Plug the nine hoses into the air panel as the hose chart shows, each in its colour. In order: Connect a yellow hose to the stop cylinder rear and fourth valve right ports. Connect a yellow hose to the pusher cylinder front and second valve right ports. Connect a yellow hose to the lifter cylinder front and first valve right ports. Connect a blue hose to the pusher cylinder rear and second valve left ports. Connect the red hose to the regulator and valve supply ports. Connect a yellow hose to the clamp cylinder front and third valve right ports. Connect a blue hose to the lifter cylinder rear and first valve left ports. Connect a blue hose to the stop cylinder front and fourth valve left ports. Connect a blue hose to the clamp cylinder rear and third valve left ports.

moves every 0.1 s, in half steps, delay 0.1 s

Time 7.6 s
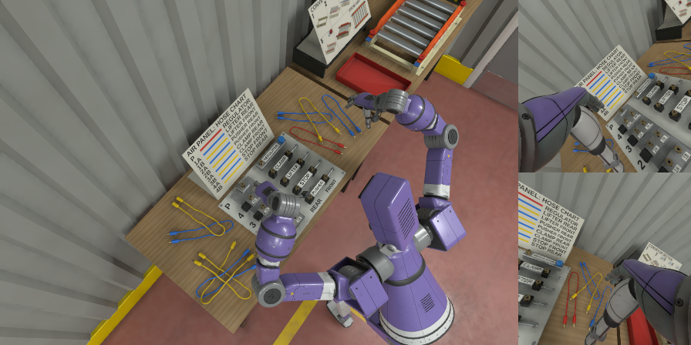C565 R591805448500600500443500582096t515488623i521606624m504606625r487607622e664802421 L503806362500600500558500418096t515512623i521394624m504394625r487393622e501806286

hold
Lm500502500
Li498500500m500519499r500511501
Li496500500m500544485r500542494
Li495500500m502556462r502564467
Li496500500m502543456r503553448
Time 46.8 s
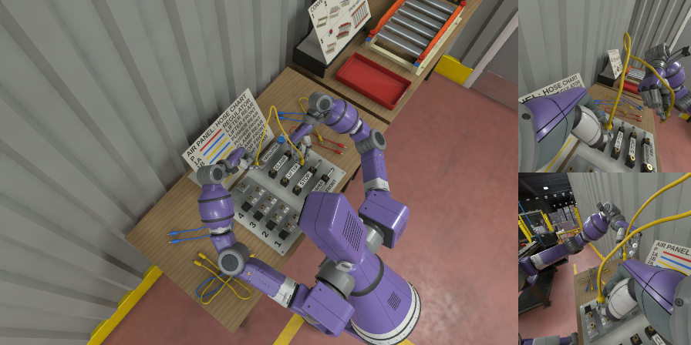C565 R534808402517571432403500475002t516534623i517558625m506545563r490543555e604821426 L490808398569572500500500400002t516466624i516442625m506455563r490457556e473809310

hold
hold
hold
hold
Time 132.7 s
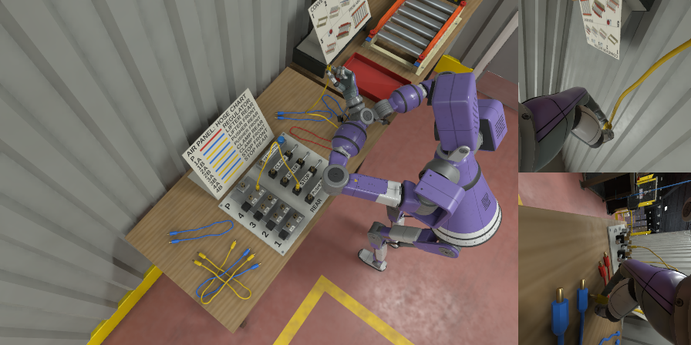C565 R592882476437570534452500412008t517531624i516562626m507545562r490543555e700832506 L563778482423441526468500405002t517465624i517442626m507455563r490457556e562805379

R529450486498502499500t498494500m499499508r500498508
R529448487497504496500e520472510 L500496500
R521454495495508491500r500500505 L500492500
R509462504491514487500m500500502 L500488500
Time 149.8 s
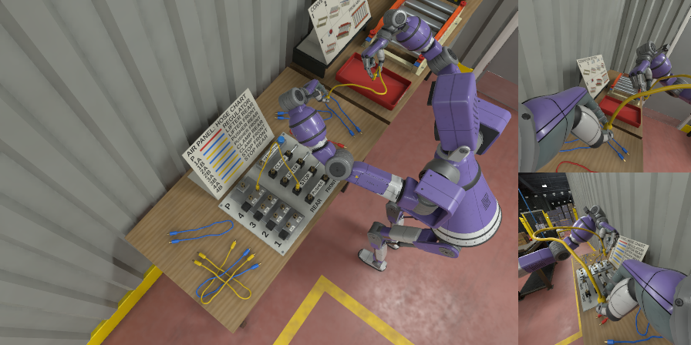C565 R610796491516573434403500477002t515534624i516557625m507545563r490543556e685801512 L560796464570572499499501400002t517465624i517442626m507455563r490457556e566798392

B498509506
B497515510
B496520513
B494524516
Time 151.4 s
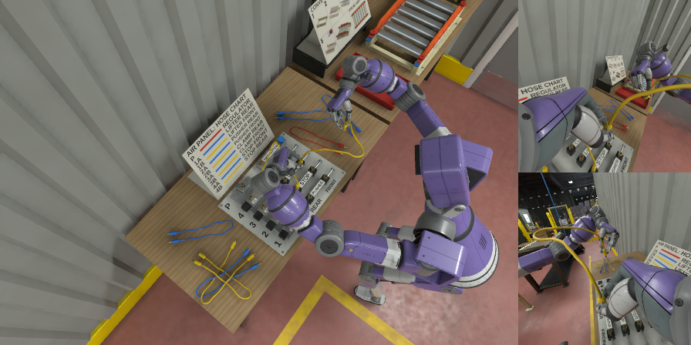C565 R573796429530573439410500456002t516534624i516557625m507545563r490543556e642801467 L529796391568572515520501402002t517465624i517442626m507455563r490457556e552799324

B495520514
B496516510
B498510507
B499505503
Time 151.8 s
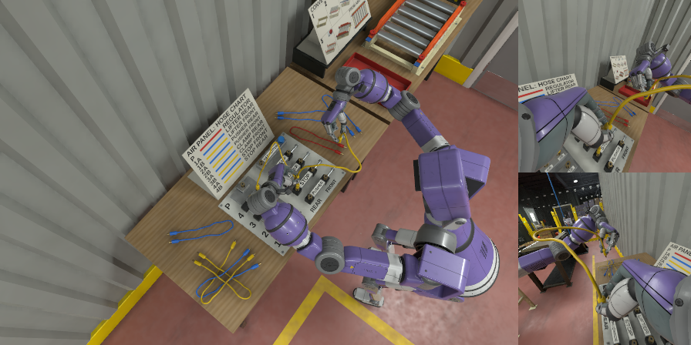C565 R568796417532573440412500453002t516534624i516557625m507545563r490543556e635801456 L526796377567572517524501403002t517465624i517442626m507455563r490457556e550799310

hold
hold
hold
hold
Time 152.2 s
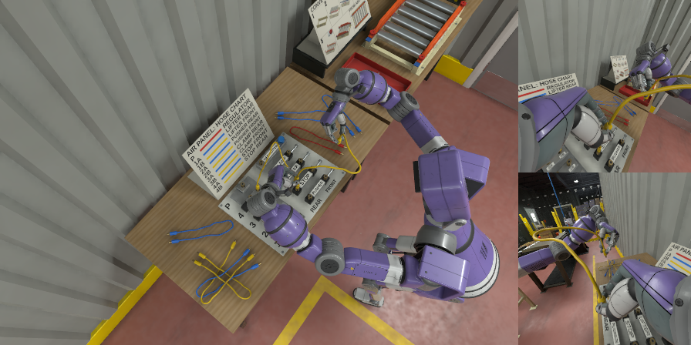C565 R567796417532573440412500453002t516534624i516557625m507545563r490543556e634801455 L526796377567572517524501403002t517465624i517442626m507455563r490457556e550799309

hold
hold
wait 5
R500502500 L500502500
R500508500500504500500t503525490i504476489 L498508499500498500500t504476491i504526488
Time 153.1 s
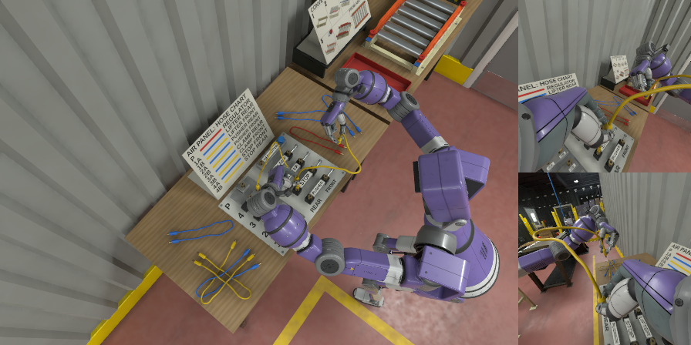C565 R567796416532573440412500453002t516534624i516557625m507545563r490543556e634801455 L526796377567572517524501403002t517465624i517442626m507455563r490457556e550798309

R500520500500510500500t503524491i504477490 L496520500501494498500
R502536501499518502500 L493536501502488496500t503477491i504525489
R502552501499526502500t503522492i502477490 L491552500504484497500t503478491i504524489
R504562500497532501500 L489564499504482497500
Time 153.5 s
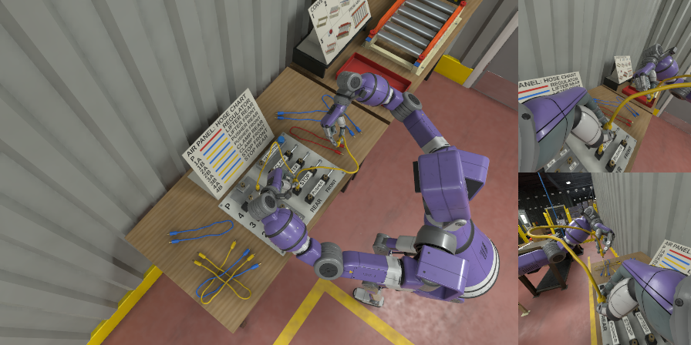C565 R567801416526573437408499461002t515534624i518557626m507545563r490543556e638804457 L525801377567571522530501405002t517466624i516442626m507455563r490457556e550803306

R504566500497534501500 L488568501504480497500
R503568499499536502500t504522492 L488570501503480495500
R503570499499536502500 L488572501503480495500
R503570499497536501500e570508508 L488570501504480496500
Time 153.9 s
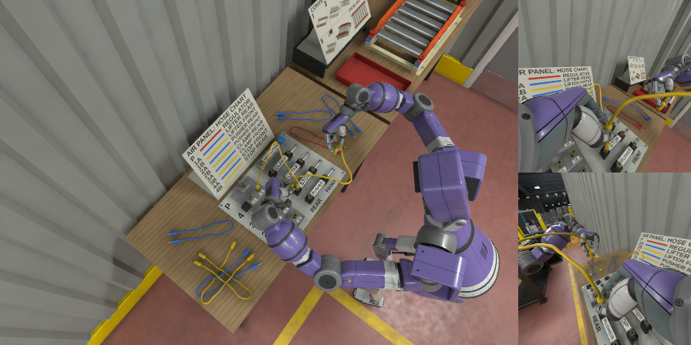C565 R567816416509573432401498486002t515534624i519557626m507545563r490543556e653811460 L522816378565568533543502410002t517466624i517442626m507455563r490457556e551817299

R503570499497536501500 L488570501504480497500
R504570500499536502500t505522492i501478490 L488570501504480497500
R503572499499536502500 L488572501504478497500
R503570499499536502500 L488570501503478495500e521544470
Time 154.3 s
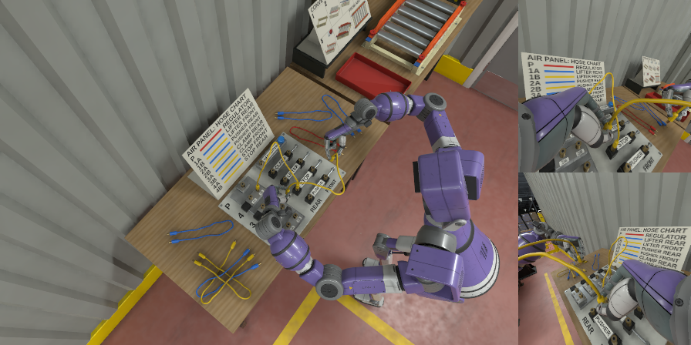C565 R567830416490572431401497512002t515534624i518557626m507545563r490543556e666812461 L519830378561566544556503417002t517466624i517442626m507455563r490457556e554829294

R504570497499534502500 L488572501503480495500
R504566497499528502500 L491568500504484497500
R501564498498524499500 L491566500503486499500
R501562498498516499500 L494564499501490498500
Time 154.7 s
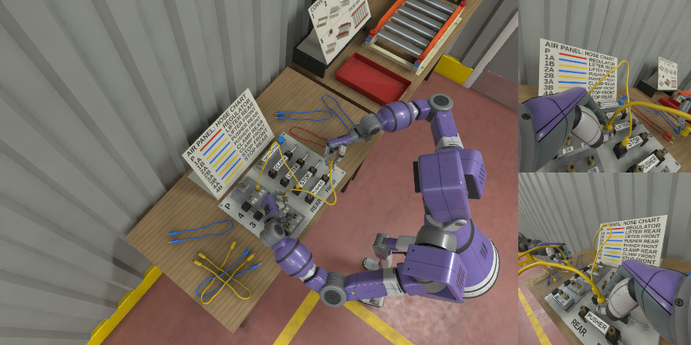C565 R567845415474571435406497534003t516533624i516557625m507545563r490543556e674813460 L517845379556563553567503426002t517466624i517442626m507455563r490457556e559838289

R501556498499508502500 L497556501501494498500
R502554501 L500552500
R502548501 L500546500
R500532500 L500534500
